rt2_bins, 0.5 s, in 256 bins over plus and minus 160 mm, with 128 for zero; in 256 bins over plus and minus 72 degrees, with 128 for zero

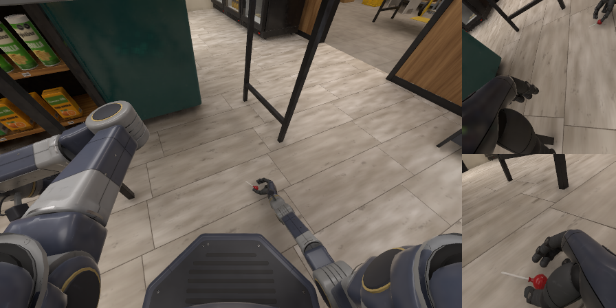R 528 -141 40, 42 67 -61, 85 -53 0, 37, tips 15 21 124, 24 73 125, 6 73 125, -10 40 66, -21 39 60. L 334 438 367, -1 0 -100, -84 55 1, 96, tips 15 12 123, 21 -106 124, 4 -106 125, -13 -107 122, -28 -104 102. Base. Head 0 52. Camera 107 0 865, 61 0 -79, 0 -100 0

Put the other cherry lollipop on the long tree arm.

0 128 127 111 128 128 128 155 128 128 128 128 128 128 128 128 128 128 128 128 128 128 128 128 128 128 128 128 128 0 128 128 128 128 128 128 128 128 128 128 128 128 128 128 128 128 128 128 128 128
